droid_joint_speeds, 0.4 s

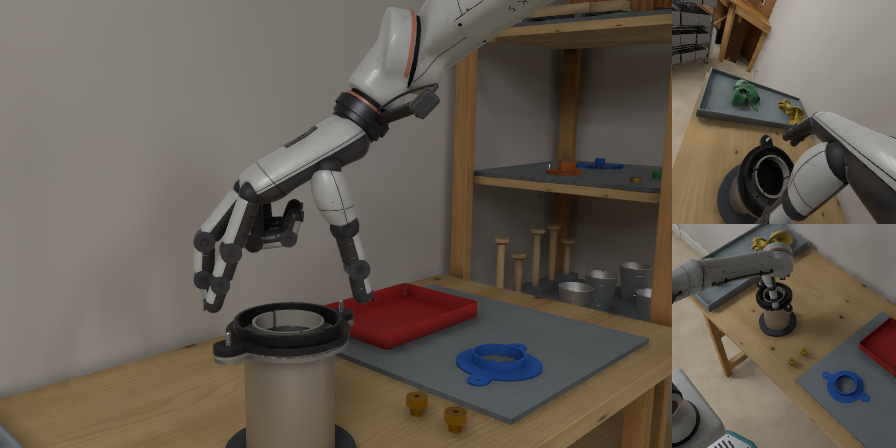R joints -2 9 105 25 60 -95, 598 150 198, 0 2 -100, 52 85 2, 136, tips 22 -15 175, 34 148 177, 9 149 178, -14 57 94, -30 56 85. Torso joints 505. Base. Camera 27 574 404, 74 -64 -18, -65 -76 0

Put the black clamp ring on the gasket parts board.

[0.00, 0.01, 0.02, 0.03, -0.03, -0.02, 0.00, 0.000, 0.000, 0.000, 0.000, 0.000, 0.000, 0.000, 0.000, 0.000, 0.000, 0.000, 0.000, 0.000, 0.000, 0.000, 0.000, 0.000, 0.000, 0.000]
